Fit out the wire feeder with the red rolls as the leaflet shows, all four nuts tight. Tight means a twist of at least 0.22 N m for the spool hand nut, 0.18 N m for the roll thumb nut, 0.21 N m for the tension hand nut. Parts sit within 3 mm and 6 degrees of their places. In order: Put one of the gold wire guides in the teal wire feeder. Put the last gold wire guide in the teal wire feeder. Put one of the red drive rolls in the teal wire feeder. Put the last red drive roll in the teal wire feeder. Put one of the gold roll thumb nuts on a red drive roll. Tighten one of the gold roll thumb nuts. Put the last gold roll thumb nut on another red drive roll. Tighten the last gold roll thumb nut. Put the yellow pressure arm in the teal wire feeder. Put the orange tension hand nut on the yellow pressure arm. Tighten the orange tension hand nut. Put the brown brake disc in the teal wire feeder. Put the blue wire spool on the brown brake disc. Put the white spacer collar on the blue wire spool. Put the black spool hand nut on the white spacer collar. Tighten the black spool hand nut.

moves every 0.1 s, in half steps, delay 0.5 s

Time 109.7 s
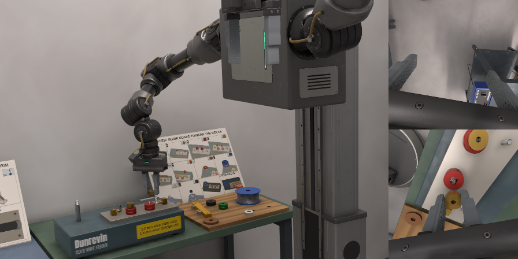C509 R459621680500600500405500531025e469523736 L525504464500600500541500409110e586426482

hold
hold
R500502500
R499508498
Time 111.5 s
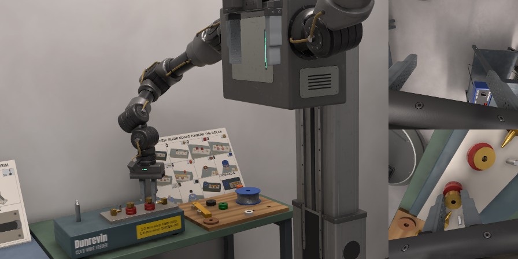C509 R458626678500600500403500525025e467528731 L525504464500600500541500409110e586426481

R500500500500614500500
R500500500500618500500
R500500500500616500500
R500500500500616500500
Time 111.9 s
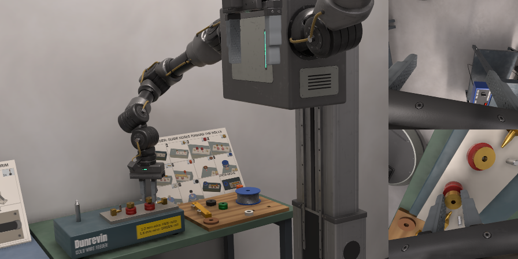C509 R458626678500600500403500525025e467528731 L525504464500600500541500409110e586426482

R500500500500618500500
R500500500500616500500
R502500499500618500500
R502500499500618500500
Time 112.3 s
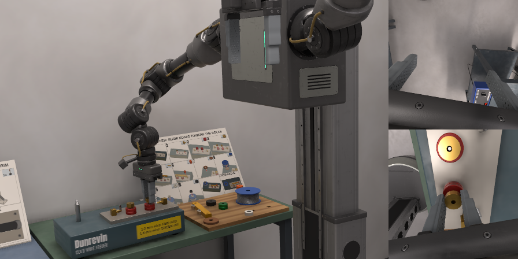C509 R458626678500600500446500584025e468529732 L525504464500600500541500409110e586426482

R501500497500618500500e499502498
R501500497499616498500
R499500498499616498500
R499500498500616500500
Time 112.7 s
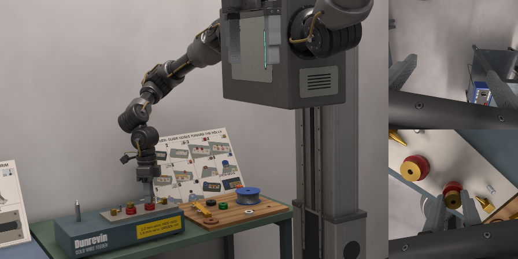C509 R458626678500600500526500596025e469530732 L525504464500600500541500409110e586426482

R500500500500618500500
R500500500500618500500
R500500500500618500500
R500500500500618500500
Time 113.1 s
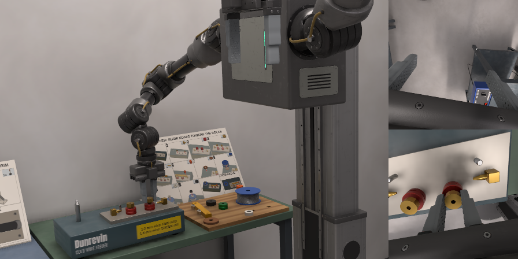C509 R458626678500600500590500544024e469531732 L525504464500600500541500409110e586426482

R500500500500618500500
R499500498500618500500
R499500498500618500500
R499500498500610500500e499502498
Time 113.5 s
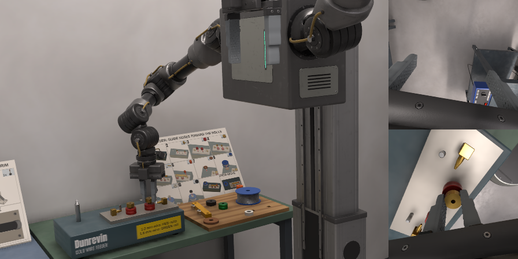C509 R458626678500600500592500462023e471532732 L525504464500600500541500409110e586426482

R499500498500570500500
R499500498500526500500
hold
hold
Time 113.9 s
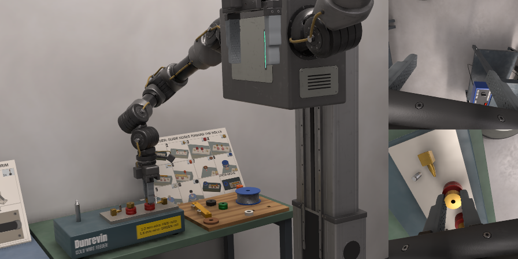C509 R458626678500600500522500402023e473534733 L525504464500600500541500409110e586426482

R500500500500500500510
R500500500500502500509
hold
hold
